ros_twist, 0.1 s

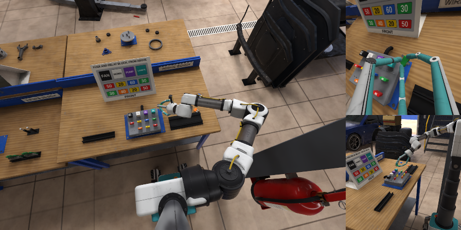R 574 -24 110, 56 45 -69, -4 -82 -57, 20, tips 0 -11 196, 19 5 198, -18 5 198. Base. Camera 35 -20 1138, 40 -7 -91, -18 -98 0

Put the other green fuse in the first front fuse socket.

twist: {linear: {x: -0.093, y: 0.140, z: 0.036}, angular: {x: -0.97, y: -0.48, z: 0.72}}
gripper: {position: 0.005}
thumb: {thumb_x: 0.000, thumb_y: 0.000, thumb_z: 0.000}
index: {index_x: 0.000, index_y: 0.000, index_z: 0.000}
middle: {middle_x: 0.000, middle_y: 0.000, middle_z: 0.000}
cmd_vel: {linear: {x: 0.000, y: 0.000}, angular: {z: 0.00}}
